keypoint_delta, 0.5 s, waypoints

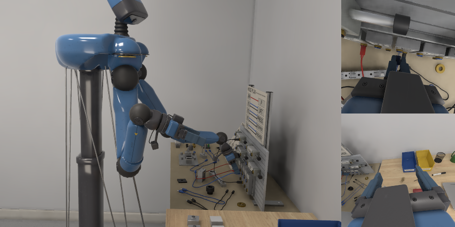R 108 288 1176, 92 37 12, 13 0 -99, 94. L 413 670 1940, 47 88 0, 0 0 -100, 14. Base. Camera 785, 1 17 99, 100 -3 0

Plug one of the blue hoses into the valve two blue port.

R501500500 L509499500501499514501499486 B500500500
